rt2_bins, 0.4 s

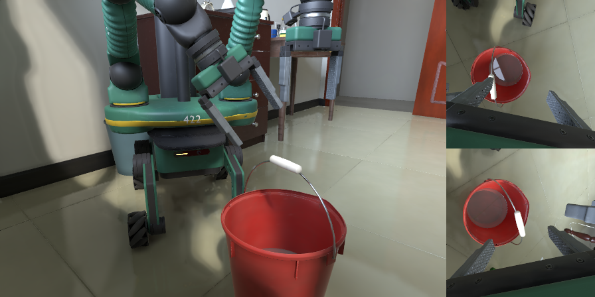R 581 74 487, 10 57 -82, -23 81 53, 110. L 528 223 528, 0 0 -100, 0 100 0, 110. Camera 1099 -139 606, -92 25 -30, 27 96 -1

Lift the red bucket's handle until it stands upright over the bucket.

1 128 128 128 128 128 128 1 128 128 128 128 128 128 0
